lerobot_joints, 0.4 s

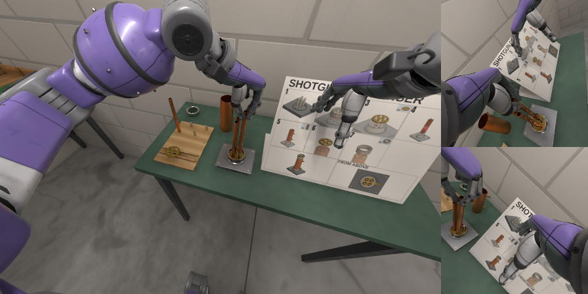R joints 126 55 -80 125 -108 80 -124, 487 -131 232, 0 0 -100, 97 26 0, 96, tips 15 -12 123, 21 106 124, 4 106 125, -13 107 122. L joints 105 44 -60 120 72 -76 27, 486 53 218, 5 -4 -100, -71 70 -7, 2, tips 15 -38 124, 24 -52 125, 6 -56 125, -10 -44 56. Torso joints 395. Head 17 50. Camera 172 23 451, 62 19 -76, 29 -96 0
{"right_j1.pos": 126.2, "right_j2.pos": 54.9, "right_j3.pos": -79.9, "right_j4.pos": 124.7, "right_j5.pos": -107.8, "right_j6.pos": 79.6, "right_j7.pos": -123.9, "right_grip.pos": 100, "right_thumb_x.pos": 15.0, "right_thumb_y.pos": -12.0, "right_thumb_z.pos": 123.1, "right_index_x.pos": 21.1, "right_index_y.pos": 105.7, "right_index_z.pos": 124.2, "right_middle_x.pos": 4.0, "right_middle_y.pos": 106.2, "right_middle_z.pos": 125.3, "right_ring_x.pos": -12.5, "right_ring_y.pos": 106.7, "right_ring_z.pos": 121.6, "left_j1.pos": 105.4, "left_j2.pos": 44.3, "left_j3.pos": -60.0, "left_j4.pos": 120.4, "left_j5.pos": 72.3, "left_j6.pos": -76.1, "left_j7.pos": 27.3, "left_grip.pos": 2, "left_thumb_x.pos": 15.0, "left_thumb_y.pos": -37.5, "left_thumb_z.pos": 123.5, "left_index_x.pos": 24.1, "left_index_y.pos": -52.2, "left_index_z.pos": 124.7, "left_middle_x.pos": 5.6, "left_middle_y.pos": -56.2, "left_middle_z.pos": 125.2, "left_ring_x.pos": -10.0, "left_ring_y.pos": -43.6, "left_ring_z.pos": 55.5, "t1.pos": 395.2, "pan.pos": 17.1, "tilt.pos": 49.7}

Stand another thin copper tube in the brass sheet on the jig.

{"right_j1.pos": 126.2, "right_j2.pos": 54.9, "right_j3.pos": -79.9, "right_j4.pos": 124.6, "right_j5.pos": -107.8, "right_j6.pos": 79.6, "right_j7.pos": -123.9, "right_grip.pos": 100, "right_thumb_x.pos": 14.9, "right_thumb_y.pos": -11.9, "right_thumb_z.pos": 123.1, "right_index_x.pos": 21.1, "right_index_y.pos": 105.6, "right_index_z.pos": 124.3, "right_middle_x.pos": 3.9, "right_middle_y.pos": 106.2, "right_middle_z.pos": 125.3, "right_ring_x.pos": -12.6, "right_ring_y.pos": 106.7, "right_ring_z.pos": 121.6, "left_j1.pos": 101.5, "left_j2.pos": 45.8, "left_j3.pos": -61.3, "left_j4.pos": 123.5, "left_j5.pos": 67.1, "left_j6.pos": -73.3, "left_j7.pos": 28.3, "left_grip.pos": 0, "left_thumb_x.pos": 14.6, "left_thumb_y.pos": -51.9, "left_thumb_z.pos": 118.4, "left_index_x.pos": 22.3, "left_index_y.pos": -46.4, "left_index_z.pos": 122.3, "left_middle_x.pos": 5.6, "left_middle_y.pos": -45.2, "left_middle_z.pos": 119.2, "left_ring_x.pos": -10.0, "left_ring_y.pos": -43.7, "left_ring_z.pos": 55.6, "t1.pos": 395.2, "pan.pos": 17.1, "tilt.pos": 49.6}
